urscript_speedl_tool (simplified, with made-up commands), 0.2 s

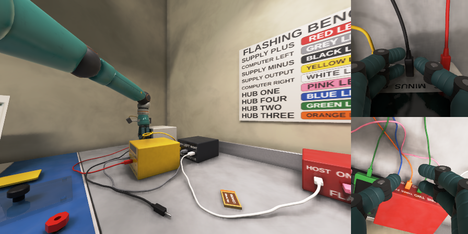R 361 -26 78, 0 100 0, -92 0 40, 21, tips 0 -19 146, 12 19 147, -12 19 147. L -169 136 602, 0 100 -5, -56 4 83, 10, tips 0 14 145, 12 -13 146, -12 -13 146. Base. Head 36 0. Camera 188, 0 0 100, 100 0 0

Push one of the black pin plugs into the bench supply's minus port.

right: speedl(in_tool([0.000, 0.000, 0.000, 0.00, 0.00, 0.00]), a=5)
right: rq_move(212)
right: set_thumb([0.000, 0.000, 0.000])
right: set_index([0.000, 0.000, 0.000])
right: set_middle([0.000, 0.000, 0.000])
left: speedl(in_tool([-0.003, 0.002, 0.001, 0.00, 0.00, 0.00]), a=5)
left: rq_move(209)
left: set_thumb([0.000, 0.007, 0.001])
left: set_index([0.000, -0.005, 0.000])
left: set_middle([0.000, -0.007, -0.002])
set_base([0.000, 0.000, 0.00])
set_head([0.00, 0.00])
